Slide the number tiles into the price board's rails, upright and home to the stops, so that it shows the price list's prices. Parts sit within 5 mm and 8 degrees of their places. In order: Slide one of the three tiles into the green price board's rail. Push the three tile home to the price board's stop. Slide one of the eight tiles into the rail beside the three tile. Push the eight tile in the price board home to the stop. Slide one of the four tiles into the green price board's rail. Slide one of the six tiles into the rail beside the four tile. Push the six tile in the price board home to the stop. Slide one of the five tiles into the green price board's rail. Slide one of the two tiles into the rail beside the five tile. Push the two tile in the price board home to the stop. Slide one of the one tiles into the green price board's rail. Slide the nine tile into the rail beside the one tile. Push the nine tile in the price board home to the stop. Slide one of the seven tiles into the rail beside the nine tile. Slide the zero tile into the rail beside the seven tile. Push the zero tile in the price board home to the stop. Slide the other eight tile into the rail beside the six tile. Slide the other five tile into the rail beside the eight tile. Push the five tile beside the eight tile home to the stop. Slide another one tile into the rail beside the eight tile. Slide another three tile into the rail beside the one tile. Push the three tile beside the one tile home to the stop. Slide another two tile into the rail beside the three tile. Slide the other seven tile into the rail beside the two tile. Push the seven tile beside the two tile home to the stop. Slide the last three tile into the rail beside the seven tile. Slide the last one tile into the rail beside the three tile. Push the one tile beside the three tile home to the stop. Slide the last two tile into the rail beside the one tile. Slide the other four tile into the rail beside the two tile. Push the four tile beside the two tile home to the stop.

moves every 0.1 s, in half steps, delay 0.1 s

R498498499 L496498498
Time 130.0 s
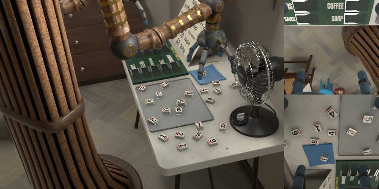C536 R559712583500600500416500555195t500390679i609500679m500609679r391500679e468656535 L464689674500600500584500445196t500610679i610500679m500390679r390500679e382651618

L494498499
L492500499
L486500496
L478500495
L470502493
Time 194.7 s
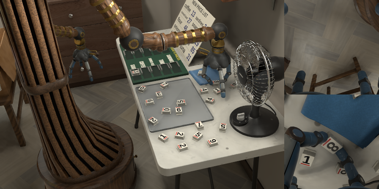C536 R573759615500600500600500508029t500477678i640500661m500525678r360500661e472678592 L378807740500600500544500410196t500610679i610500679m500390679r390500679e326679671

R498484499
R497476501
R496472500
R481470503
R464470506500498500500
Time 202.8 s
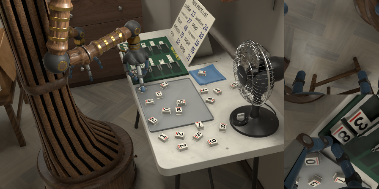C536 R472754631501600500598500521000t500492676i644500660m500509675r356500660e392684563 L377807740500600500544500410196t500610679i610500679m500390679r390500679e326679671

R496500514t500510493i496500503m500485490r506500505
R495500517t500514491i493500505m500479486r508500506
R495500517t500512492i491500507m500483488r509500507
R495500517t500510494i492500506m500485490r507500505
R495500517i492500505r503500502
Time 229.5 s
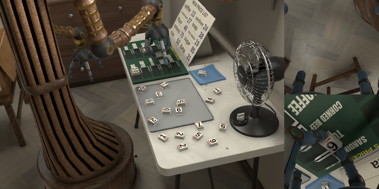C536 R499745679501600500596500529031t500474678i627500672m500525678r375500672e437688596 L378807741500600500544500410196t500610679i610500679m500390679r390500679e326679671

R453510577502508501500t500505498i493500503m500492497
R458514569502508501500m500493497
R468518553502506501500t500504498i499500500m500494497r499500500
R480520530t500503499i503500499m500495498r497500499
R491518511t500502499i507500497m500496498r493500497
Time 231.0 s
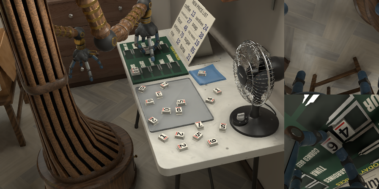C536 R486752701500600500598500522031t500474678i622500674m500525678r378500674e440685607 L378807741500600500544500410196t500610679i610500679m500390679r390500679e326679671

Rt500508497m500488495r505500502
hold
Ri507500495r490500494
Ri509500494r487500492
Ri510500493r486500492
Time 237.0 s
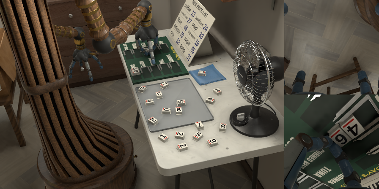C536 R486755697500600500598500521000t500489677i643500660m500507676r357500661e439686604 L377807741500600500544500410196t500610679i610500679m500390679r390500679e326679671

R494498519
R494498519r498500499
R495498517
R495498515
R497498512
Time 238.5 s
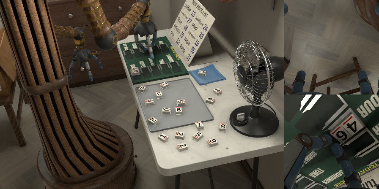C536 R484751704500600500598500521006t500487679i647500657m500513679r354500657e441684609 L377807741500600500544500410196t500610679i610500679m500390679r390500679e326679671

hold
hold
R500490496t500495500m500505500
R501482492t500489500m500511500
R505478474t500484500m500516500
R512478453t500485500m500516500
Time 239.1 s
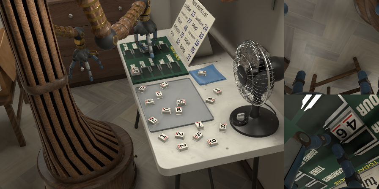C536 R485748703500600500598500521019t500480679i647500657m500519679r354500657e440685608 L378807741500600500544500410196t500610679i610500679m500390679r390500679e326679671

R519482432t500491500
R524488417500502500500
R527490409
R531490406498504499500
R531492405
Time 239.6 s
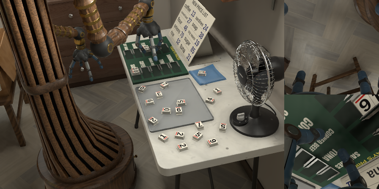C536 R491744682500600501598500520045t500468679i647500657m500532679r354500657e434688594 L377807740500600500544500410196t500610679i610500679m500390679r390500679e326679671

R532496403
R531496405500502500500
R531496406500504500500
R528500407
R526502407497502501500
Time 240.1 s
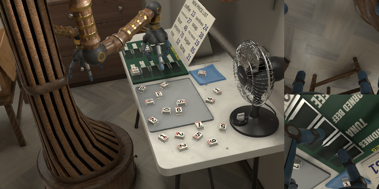C536 R500743656500600501598500517045t500468679i647500657m500532679r354500657e427690581 L377807740500600500544500410196t500610679i610500679m500390679r390500679e326679671

R527502405498504499500
R530504404
R530504402498502499500
R530502402
R528502403498504499500e488498477
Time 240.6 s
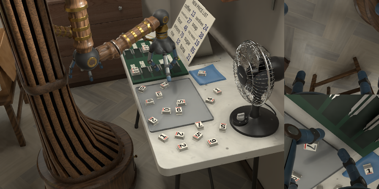C536 R508744630500600501599500515045t500468679i647500657m500532679r354500657e421689574 L378807740500600500544500410196t500610679i610500679m500390679r390500679e326679671

R528504403
R528504403498502499500
R530504402498504499500
R531508405
R531512406
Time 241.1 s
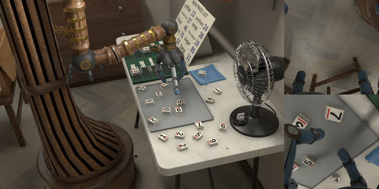C536 R516745606500600501599500513045t500468679i647500657m500532679r354500657e419689571 L378807740500600500544500410196t500610679i610500679m500390679r390500679e326679671

R529514410498502499500
R525514415498504499500
R521516428
R515518446
R510516467
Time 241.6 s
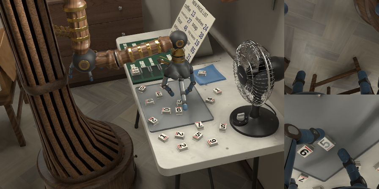C536 R524750581500600501599500511045t500468679i647500657m500532679r354500657e421689572 L378807740500600500544500410196t500610679i610500679m500390679r390500679e326679671

R505512485
R501506494
hold
hold
hold
hold
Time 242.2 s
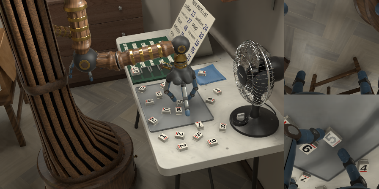C536 R525752577500600500599500511045t500468679i647500657m500532679r354500657e421689572 L378807740500600500544500410196t500610679i610500679m500390679r390500679e326679671

hold
R497500501
hold
R499500502
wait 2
R498504499500502500500
R498510499
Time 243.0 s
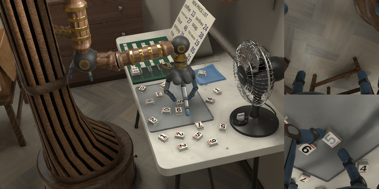C536 R525753578500600500599500511045t500468679i647500657m500532679r354500657e421689572 L378807740500600500544500410196t500610679i610500679m500390679r390500679e326679671

R499514497
R499516497500502500500
R496516498
R498512499
R498506499
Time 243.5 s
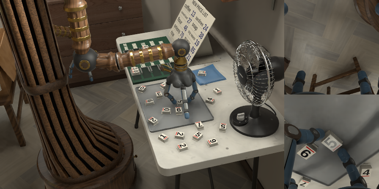C536 R525757577500600500600500509045t500468679i647500657m500532679r354500657e421689572 L378807740500600500544500410196t500610679i610500679m500390679r390500679e326679671

hold
hold
hold
Rt500505500m500495500
hold
Rt500505500
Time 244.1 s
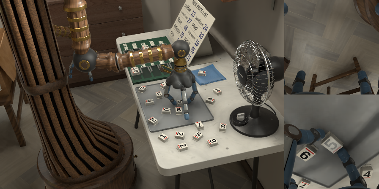C536 R525758577500600500600500509041t500470679i647500657m500531679r354500657e421689572 L378807740500600500544500410196t500610679i610500679m500390679r390500679e326679671

Rt500501500i499500501m500499500
Rt500508496i496500503m500489495r502500502
Rt500516492i493500506m500477488r505500505
Rt500522488i492500506m500469482r509500508
Ri492500506m500470482r509500507
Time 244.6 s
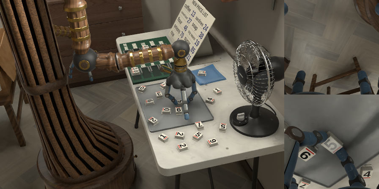C536 R525758577500600500600500509030t500476678i642500661m500525678r357500660e421689572 L378807740500600500544500410196t500610679i610500679m500390679r390500679e326679671

R498494499i492500506m500471483r508500506
R497488501t500518490i492500505m500472484r508500506
R497482501i492500505m500473484r508500505
R500476500t500517490i492500505m501474485r508500505
R496476505500496500500t500517491i492500505
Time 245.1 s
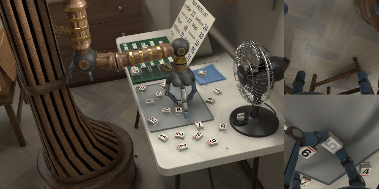C536 R525754577500600500600500509030t500476678i629500670m500525678r372500671e421689572 L378807740500600500544500410196t500610679i610500679m500390679r390500679e326679671

R490476513500490500500i492500505m500475486r507500504
R485478524500482500500i491500504
R479482532502474501500t500516491i492500504r506500503
R476486540502468501500
R477488542500466500500r503500501
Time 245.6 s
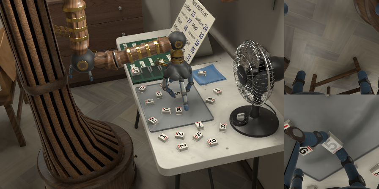C536 R520749585500600500596500529030t500476678i617500676m500525678r380500675e418689570 L378807740500600500544500410196t500610679i610500679m500390679r390500679e326679671

R476490544500466500500m501476486r503500501
R477490542500466500500
R478492545500464500500r503500501
R478492545502464501500
R481492544502466501500
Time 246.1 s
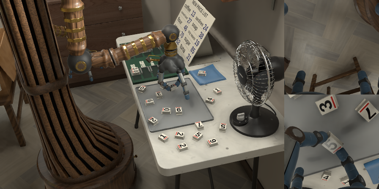C536 R515747596500600500582500557030t500476678i616500677m500525678r384500677e416689568 L378807740500600500544500410196t500610679i610500679m500390679r390500679e326679671

R482494545500466500500
R481496544500464500500
R481496544502464501500
R482496545502466501500
R486496546500466500500
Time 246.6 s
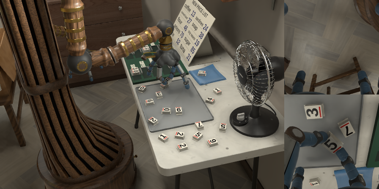C536 R509745610500600500556500583030t500476678i616500677m500525678r384500677e416688567 L378807740500600500544500410196t500610679i610500679m500390679r390500679e326679671

R488496547500466500500
R488498547502466501500
R487498544502464501500
R489496545500464500500
R491496546500466500500m499475486
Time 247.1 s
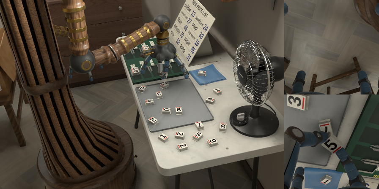C536 R506745623500600500525500597030t500476678i616500677m500525678r384500677e419689569 L378807740500600500544500410196t500610679i610500679m500390679r390500679e326679671

R490498548500466500500
R491498546500466500500
R492494547500466500500
R494496548502464501500
R495498546502464501500
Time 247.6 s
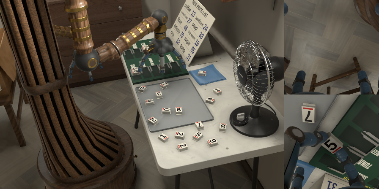C536 R504744637500600500491500600030t500476678i616500677m499525678r384500677e423689574 L378807740500600500544500410196t500610679i610500679m500390679r390500679e326679671

R495498546501466498500
R494500548501466498500
R496500549500466500500
R497498547500464500500
R498498545502464501500m501476486
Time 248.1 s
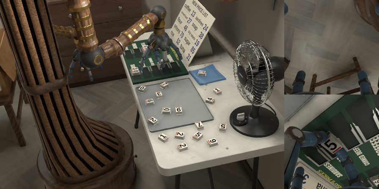C536 R503744650500600500458500591030t500476678i616500677m499525678r384500677e428689581 L378807740500600500544500410196t500610679i610500679m500390679r390500679e326679671

R499498546503466499500
R500498548501466498500
R500498548500466500500
R502500549500466500500
R504500550501464498500
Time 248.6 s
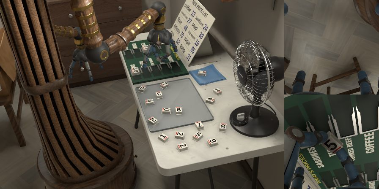C536 R504744664500600500430500571030t500476678i616500677m500525678r384500677e433689590 L378807740500600500544500410196t500610679i610500679m500390679r390500679e326679671

R504500550503464499500
R503500547502466501500
R504500545500466500500
R508500547501466498500
R507504549501466498500
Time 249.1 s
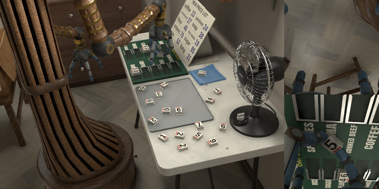C536 R506745678500600500410500544030t500476678i616500677m500525678r384500677e439687600 L378807741500600500544500410196t500610679i610500679m500390679r390500679e326679671

R508504552501464498500e514488543
R510504551503464499500
R510502551502466501500
R514502548500466500500
R513504550501466498500
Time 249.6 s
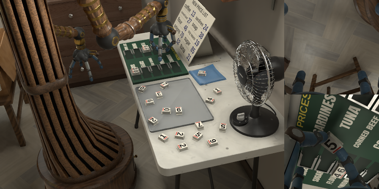C536 R509746693499600499401499510030t500476678i616500677m500525678r384500677e444683612 L377807741500600500544500410196t500610679i610500679m500390679r390500679e326679671

R514508548503466499500
R515508546503468499500
R513510541501472498500
R510512533501478498500
R508514521503486499500
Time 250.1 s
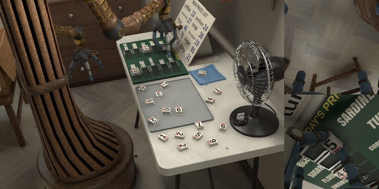C536 R512749704500600499401500484030t500476678i616500677m500525678r384500677e450679620 L378807741500600500544500410196t500610679i610500679m500390679r390500679e326679671

R505514509503494499500
R501510498
hold
hold
hold
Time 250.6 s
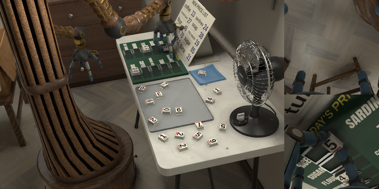C536 R513752706500600500402500479030t500476678i616500677m500525678r384500677e451677623 L377807740500600500544500410196t500610679i610500679m500390679r390500679e326679671

hold
hold
R500498496
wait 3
Ri510500494m500475486r489500493
Ri511500493r488500493
Ri511500493r487500492
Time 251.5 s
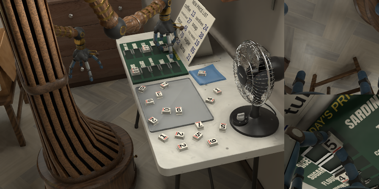C536 R513752706500600500402500479030t500476678i620500675m500525678r380500674e451677622 L378807741500600500544500410196t500610679i610500679m500390679r390500679e326679671

Ri512500492r487500491
Ri513500491r488500491
Ri512500491r489500492
hold
hold
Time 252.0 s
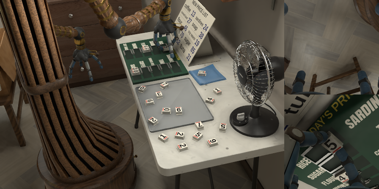C536 R513752706500600500402500479030t500476678i638500662m500525678r362500662e451677622 L378807741500600500544500410196t500610679i610500679m500390679r390500679e326679671

hold
R498502499500498500500
R496504498
R498506499
R498508499
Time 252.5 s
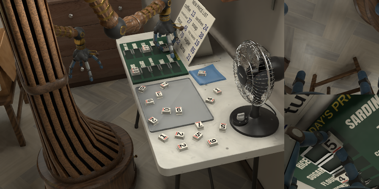C536 R513753706500600500402500478030t500476678i640500661m500525678r360500661e451677622 L378807741500600500544500410196t500610679i610500679m500390679r390500679e326679671

R498508499
R498506499
hold
hold
Rt500512493m500481490
Rt500504498m500493497
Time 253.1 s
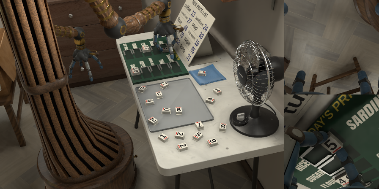C536 R513755707500600500402500478031t500475678i640500661m500526678r360500661e451677623 L377807741500600500544500410196t500610679i610500679m500390679r390500679e326679671

Rt500499500m500501500
Rt500499500
Rt500499500m500502500
Rt500498500m500502500
Rt500497500m500503500
hold
Rt500497500i503500499r498500499
Ri501500500m500502500r496500498
Rt500498501m500502501r496500498
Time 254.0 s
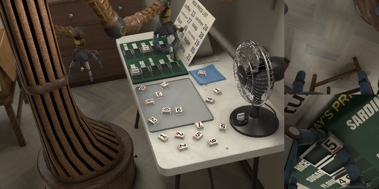C536 R513755707500600500402500478041t500470678i642500660m500530678r357500659e451677623 L378807741500600500544500410196t500610679i610500679m500390679r390500679e326679671

R499492497i502500499
R499484497i502500500r499500499
R498476499t500499500
R497474497i502500499r499500499
R498474484500506500500
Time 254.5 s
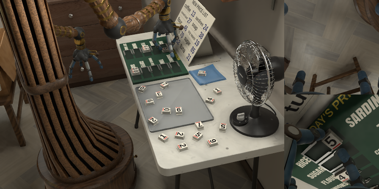C536 R512750707500600500402500478045t500468679i645500659m500532679r355500658e451678622 L378807741500600500544500410196t500610679i610500679m500390679r390500679e326679671

R501478468500512500500r499500500
R503484449499520502500
R501488433499528502500
R502490422500532500500
R501490418500534500500
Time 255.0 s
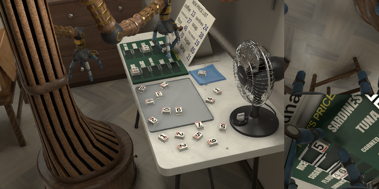C536 R513746694500600500400500497045t500468679i645500658m500532679r354500657e448681615 L378807740500600500544500410196t500610679i610500679m500390679r390500679e326679671

R502492416499534502500
R504494417499536502500
R505498415497536501500
R502498416497534501500
R501498413500534500500
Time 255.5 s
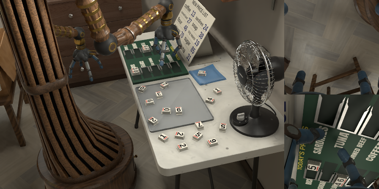C536 R514745669500600500406500533045t500468679i645500658m500532679r354500657e439687597 L377807740500600500544500410196t500610679i610500679m500390679r390500679e326679671

R503498414500536500500
R503496414497536501500
R505496415497536501500
R503498414500534500500
R501498413500534500500
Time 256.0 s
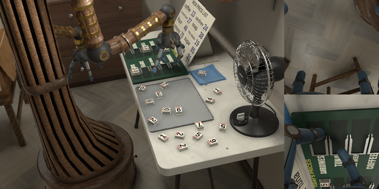C536 R515744645500600501423500564045t500468679i645500658m500532679r354500657e432689584 L378807740500600500544500410196t500610679i610500679m500390679r390500679e326679671

R501498413499534502500
R500498417499534502500
R501502418498536499500
R503504418498536499500
R501504418500534500500e480500467
